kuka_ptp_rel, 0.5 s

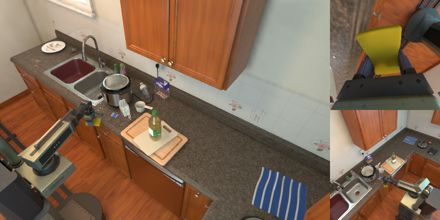R joints -11 32 28 0 -90 68, 501 92 973, 0 0 -100, -84 -54 0, 58. Torso joints 686. Base. Camera -142 -1020 2273, 59 38 -71, 55 -84 0

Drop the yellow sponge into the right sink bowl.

PTP_REL {A1 0.05, A2 -0.4, A3 -0.4, A4 0.02, A5 0.05, A6 -0.05}
GRIP(56.7)
SET_base({forward 9.7, left 129.9, turn_left 4.31})
